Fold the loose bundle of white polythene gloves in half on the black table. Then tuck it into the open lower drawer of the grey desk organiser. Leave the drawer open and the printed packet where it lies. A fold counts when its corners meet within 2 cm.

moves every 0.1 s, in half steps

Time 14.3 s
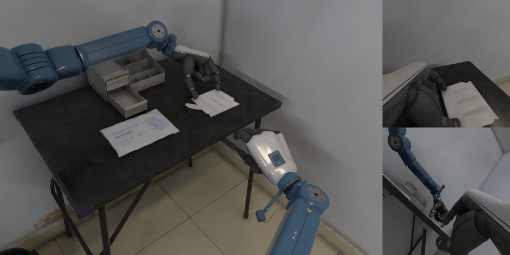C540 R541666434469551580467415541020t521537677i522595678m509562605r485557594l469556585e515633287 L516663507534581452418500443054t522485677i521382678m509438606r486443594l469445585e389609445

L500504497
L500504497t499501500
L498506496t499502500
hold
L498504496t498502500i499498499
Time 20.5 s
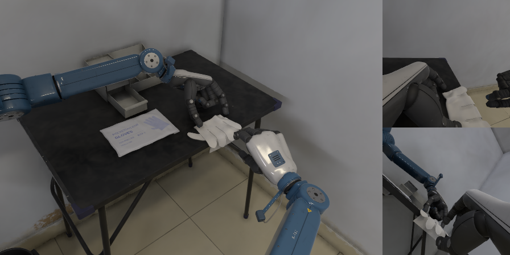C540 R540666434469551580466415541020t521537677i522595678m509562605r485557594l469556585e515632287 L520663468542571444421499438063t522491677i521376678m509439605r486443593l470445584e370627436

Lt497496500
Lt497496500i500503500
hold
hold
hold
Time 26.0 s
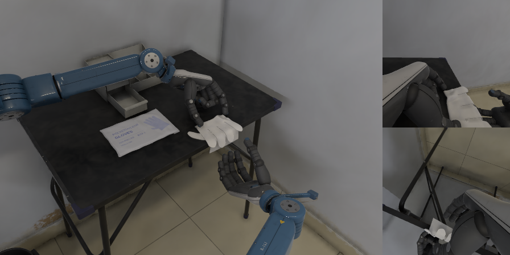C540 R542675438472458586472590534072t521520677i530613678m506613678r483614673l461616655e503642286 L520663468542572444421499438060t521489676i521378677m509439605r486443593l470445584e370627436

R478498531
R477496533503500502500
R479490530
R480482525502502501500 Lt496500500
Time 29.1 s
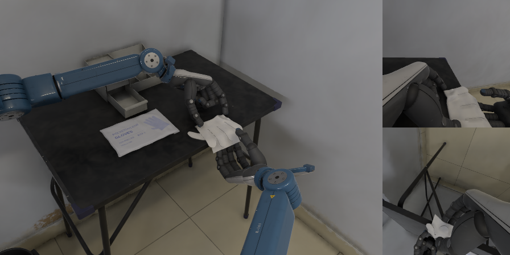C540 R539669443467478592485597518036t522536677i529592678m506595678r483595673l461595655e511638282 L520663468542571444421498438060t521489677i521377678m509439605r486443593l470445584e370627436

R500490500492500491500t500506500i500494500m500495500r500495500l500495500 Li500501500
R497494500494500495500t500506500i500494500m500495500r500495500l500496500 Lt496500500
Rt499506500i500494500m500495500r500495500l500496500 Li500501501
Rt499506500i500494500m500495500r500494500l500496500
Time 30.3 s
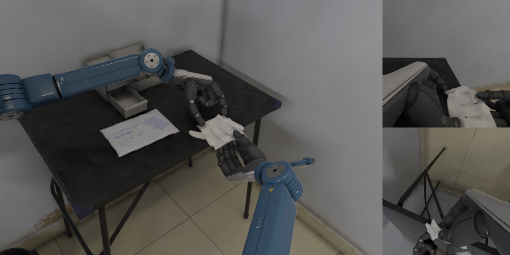C540 R539668444466483593489598514000t521553678i530574679m506576678r483573673l460578655e513636282 L520663468542572444421499438049t523482677i522385679m509439601r486443590l470444581e370627436

Rm500494500l501495500 Li500504499m500500495r500500496l501499497
Rt501510497i500493498m500499499 Lr500499496l500499497
Rt502521494i499488496m500498498 Lm500499497
Rt503532489i498483494m501495496 Li499501500m500499500r499499500
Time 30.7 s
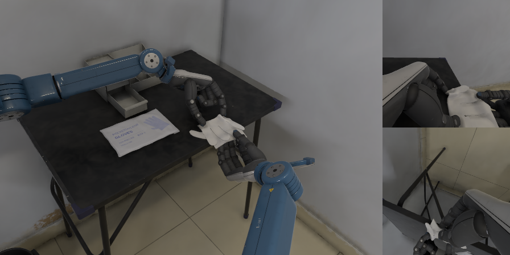C540 R539668444466483593489598514000t520554678i531573679m506574678r483570672l461573655e513636282 L520664468542572444421499438045t524480677i522388678m509439596r486442585l470443577e370627436

Rt504535486i497481492m501493496 L500502497m500499502r499500502l500501502
Lm500500504r499500503l500501503
Lm500500504r500500504l501501503
Lm500500504l501501503
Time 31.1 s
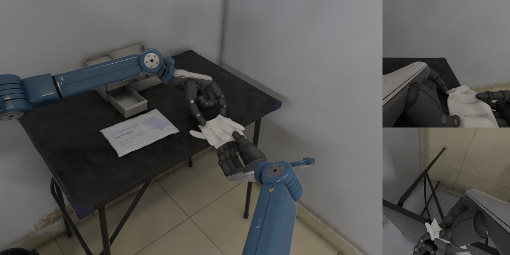C540 R539668444466483593489598514000t519556677i528574679m506574678r483570672l461573655e513636282 L520664468542571444421499439044t524479677i522389678m509438599r486442588l469444580e370627436

Lr500500502
Ri500479492 L500498497m500500502r500500502
L500494497l500500501
L500490497m500500501
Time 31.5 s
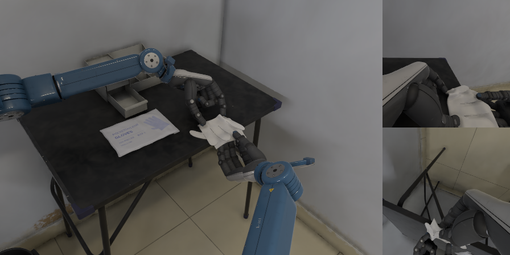C540 R539668444466483593489598514000t520556677i530574679m506574678r483570672l461573655e513636282 L520663468542572444421499439044t523479677i521389678m509438602r486443591l470444582e370627436

L496486492m500500501r500500501
L490482487t499498499l501500501
L487486487m500500501
Lt500504500i500496500m500500502r500500502l500500502
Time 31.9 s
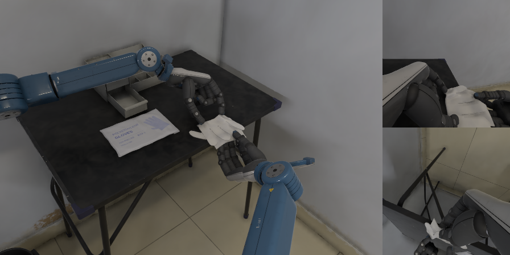C540 R539668444466483593489598514000t520556677i530574679m506574678r483570672l461573655e513636282 L518661467543572445421499438042t521477676i521389678m509438603r486443592l470444583e367627436

Lt500508500i500493500m500500502
Lt500511500i500490500l500500501
L500496497t500508500
hold
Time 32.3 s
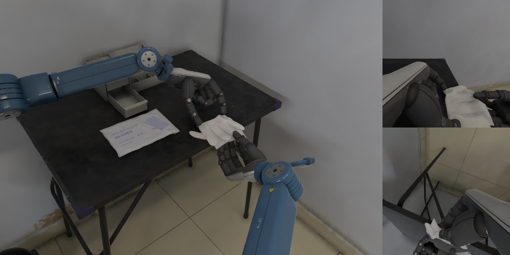C540 R539668444466483593489598514000t520556677i530574679m506574678r483570672l461573655e513636282 L518661467542572445421499438058t521488676i521379678m509438605r486443594l469444585e367627436

Lt501491500i504502500
Li505510500
L500498497i505509500
Li505506500
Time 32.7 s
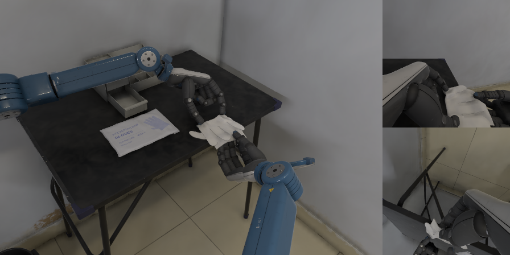C540 R539668444466483593489598514000t520556677i530574679m506574678r483570672l461573655e513636282 L518661467542572445421499438045t522479676i527388678m509438605r486443594l469444585e367627436

hold
hold
hold
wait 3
L502498497504500511500
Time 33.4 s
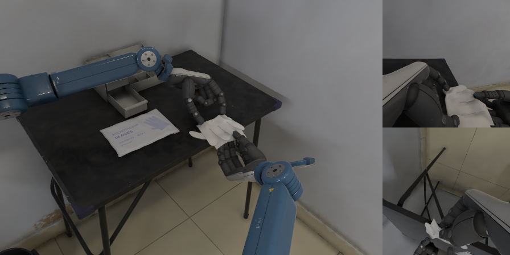C540 R539668444466483593489598514000t520556677i530574679m506574678r483570672l461573655e513636282 L518661467542572445421499438044t522479676i530388678m509438605r486443594l469444585e367627436

L505502497506498518500
L510504497506498515500
L505510497
L504506498
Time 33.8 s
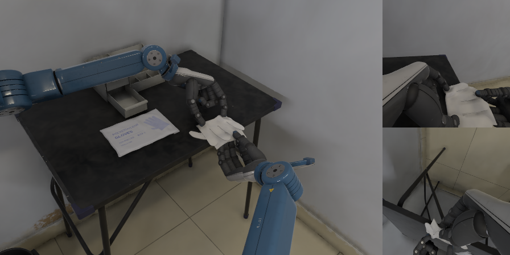C540 R539668444466483593489598514000t520556677i530574679m506574678r483570672l461573655e513636282 L519663467536577447422494438044t522479676i530389678m509438605r486443594l469444585e370624438

hold
L500498497
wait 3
L498500499
L498502499
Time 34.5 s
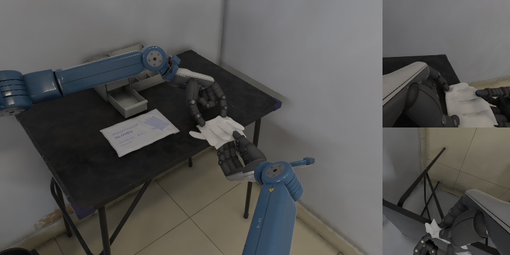C540 R539668444466483593489598514000t520556677i530574679m506574678r483570672l461573655e513636282 L519664467536577447422494438044t522479676i530389678m509438605r486443594l469444585e371624438

L500504497
hold
hold
R500492497495500496500
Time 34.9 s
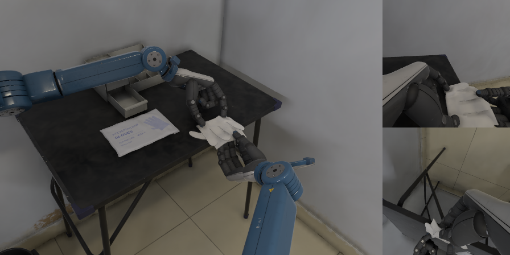C540 R539668444466483593489598514000t520556677i530574679m506574678r483570672l461573655e513636282 L519664467537577447422494438044t523479676i530389678m509438605r486443594l469444585e371625438

R498488499489500491500 L500504497
R500480500481500488500
R497478500475500483500
R496474502472500481500
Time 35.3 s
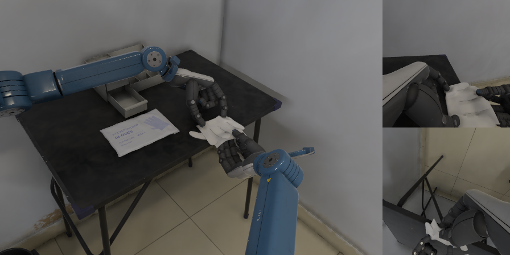C540 R539666444466497594497600503000t520556677i530574679m506574678r483570672l461573655e519632281 L519664467537577447422494438044t523479676i530389678m509438605r486443594l469444585e371625438

R495474503469500481500
R496474505468500480500
R495472506468498480500
R494472508468498480500
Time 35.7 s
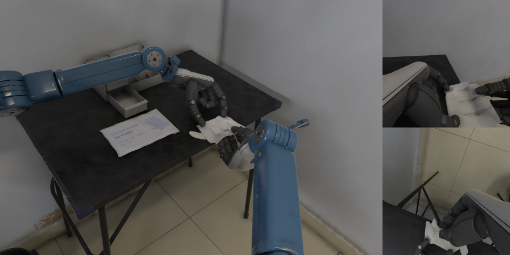C540 R538663445468521592512598481000t520556677i530574679m506574678r483570672l461573655e526621286 L519664467537576447422494438044t523479676i530389678m509438605r486443594l469444585e371625438

R493472509468500480500
R490472513468500480500
R487474513466500478500
R485472519466498478500
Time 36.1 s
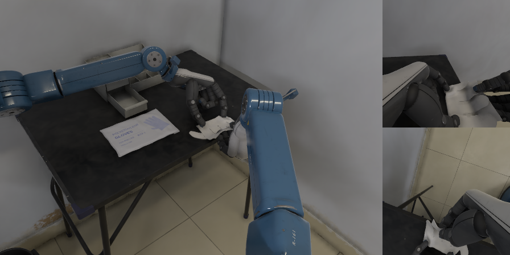C540 R537660447472542586524590464000t520557677i530574679m506574678r483570672l461573655e529610296 L519664467537576447422494438044t523479676i530389678m509438605r486443594l469444585e371625438

R484472520466500478500
R481474524468500480500
R479478524468500480500
R476480530468500480500
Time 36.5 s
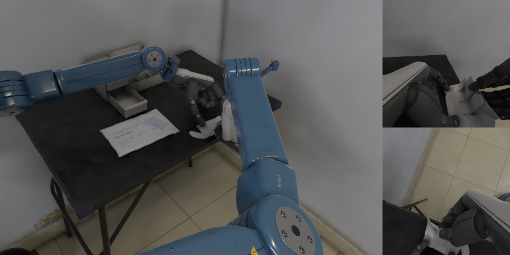C540 R534656451481566573538573444000t520557677i530574679m506574678r483570672l461573655e526598312 L519664467537576447422494438044t523479676i530389678m509438605r486443594l469444585e371625438

R474484533469500481500
R472488536474500485500
R471494533478500485500e438444589
R475500529486500489500e447452570
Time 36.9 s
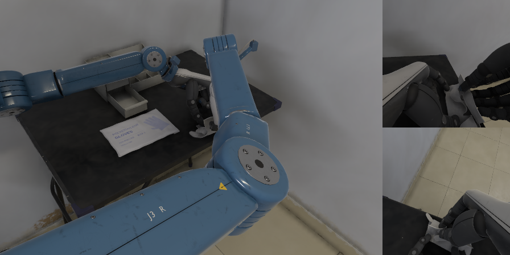C540 R530655457489580559546557432000t520557677i530574679m506574678r483570672l461573655e516587330 L519664467537576447422494438044t523479676i530389678m509438605r486443594l469444585e371625438

R483502522492502494500e455466554
R487504513e467480535
R488502509498500499500e475486526
R495500503e482490519
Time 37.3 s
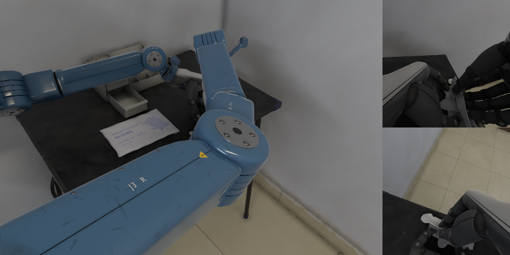C540 R527656461492582556547553429000t520557677i530574679m506574678r483570672l461573655e511582336 L519664467537577447422494438044t523479676i530389678m509438605r486443594l469444585e371625438

hold
hold
hold
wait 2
R498498496t500493499
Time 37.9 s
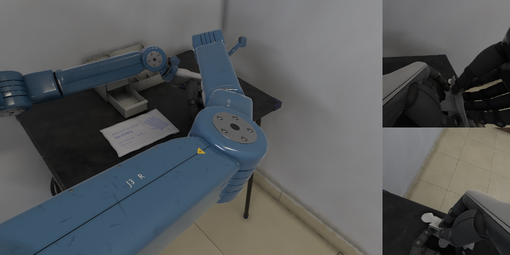C540 R527656462492582556547553430000t520557677i530574679m506574678r483570672l461573655e511581337 L519664467537577447422494438044t523479676i530389678m509438605r486443594l469444585e371625438

Rt499491500
Rt499489500
Rt499487500
Rt499486500
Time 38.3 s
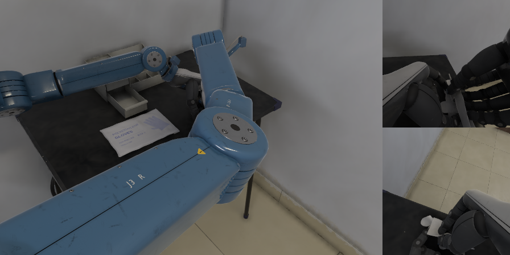C540 R527656461492582556547553430002t516539678i528558673m506567674r483570672l461573655e511582337 L519664467537577447422494438044t523479676i530389678m509438605r486443594l469444585e371625438

Rt499485500
Rt498487499
Rt499492499
hold
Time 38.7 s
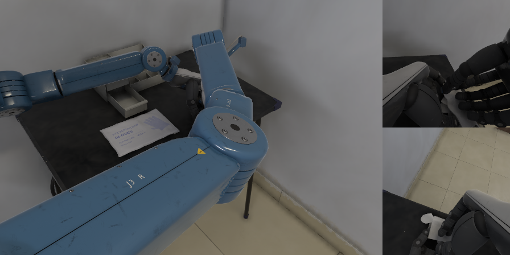C540 R527656461492582556547553430016t515523677i528554671m506567674r483570672l461573655e511581337 L519664467537577447422494438044t523479676i530389678m509438605r486443594l469444585e371625438

hold
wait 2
Ri500505502m499508502r500506500l500505500
hold
Ri500505502m499508503r500506500l500505500
